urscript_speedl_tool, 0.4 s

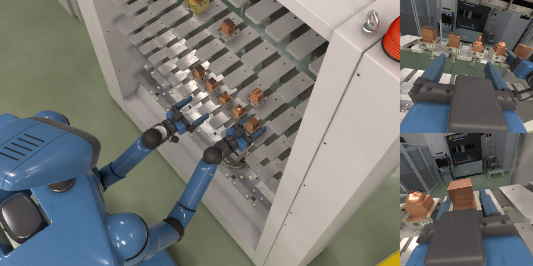R 192 1474 863, 78 0 62, 62 0 -78, 59. L -40 1469 935, 78 1 62, 62 0 -78, 94. Base. Camera 2596, -2 87 49, 100 2 0

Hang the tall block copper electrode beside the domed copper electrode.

speedl(in_tool([-0.011, -0.001, 0.014, 0.00, 0.00, 0.00]), a=5) # right
rq_move(53) # right
speedl(in_tool([0.000, 0.000, 0.000, 0.00, 0.00, 0.00]), a=5) # left
rq_move(0) # left
set_base([-0.001, 0.000, -0.001])
